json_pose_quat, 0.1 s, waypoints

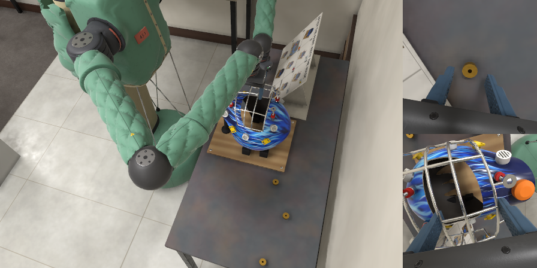R 609 -66 1032, 0 0 -100, -99 -11 0, 83. L 548 261 761, 0 0 -100, -87 50 0, 48. Base. Camera 881 -822 2044, -30 44 -85, 90 43 -10
{"right": {"position": [0.609, -0.066, 1.032], "rotation": [0.002, 0.745, -0.667, 0.001], "gripper": 0.083}, "left": {"position": [0.548, 0.261, 0.761], "rotation": [0.000, 0.500, -0.866, 0.000], "gripper": 0.048}, "base": [0.000, 0.000, 0.000]}

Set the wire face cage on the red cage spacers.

{"right": {"position": [0.610, -0.064, 1.019], "rotation": [0.001, 0.745, -0.667, 0.002], "gripper": 0.073}, "left": {"rotation": [0.002, 0.500, -0.866, 0.001]}}
